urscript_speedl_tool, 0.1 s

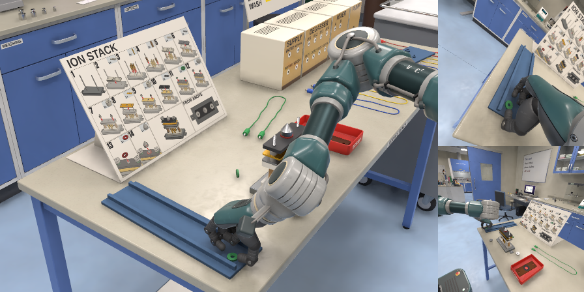R 24 626 682, -2 100 1, -78 -2 63, 17, tips 17 25 107, 17 69 108, 6 43 74, -10 40 66, -22 40 59. Base. Camera 636, 0 50 87, 100 0 0

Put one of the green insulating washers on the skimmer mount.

speedl(in_tool([-0.002, 0.000, 0.021, 0.00, 0.00, 0.00]), a=5)
rq_move(211)
set_thumb([0.000, 0.000, 0.000])
set_index([0.000, 0.000, 0.000])
set_middle([0.000, 0.000, 0.000])
set_ring([0.000, 0.000, 0.000])
set_little([0.000, 0.000, 0.000])
set_base([0.000, 0.000, 0.00])
